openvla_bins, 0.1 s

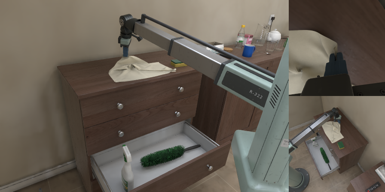R -119 -267 1312, -9 73 68, 14 -67 73, 2. Camera 1355, 3 -88 -47

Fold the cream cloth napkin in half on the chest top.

130 131 111 139 119 125 15
